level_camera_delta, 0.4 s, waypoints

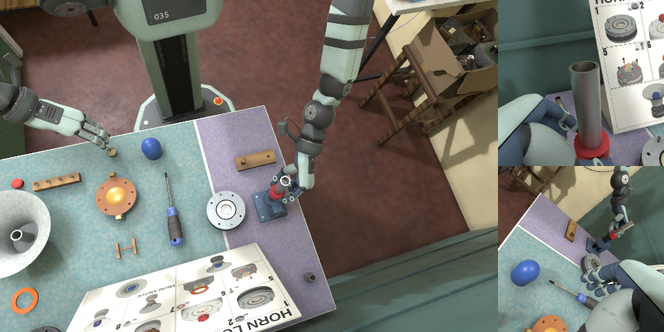R -295 608 286, 0 100 0, 99 0 -10, 81, tips 13 -10 103, 18 89 104, 3 89 105, -11 90 102. L 143 684 191, -60 74 -31, -45 1 89, 19, tips 13 -16 105, 12 -58 105, 6 -38 52, -8 -36 46. Base. Camera 807, 10 93 35, 99 -10 0

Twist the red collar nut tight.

R500500500 L500501499500520500485t501482496i502515496m500500500r500500500 B500500500
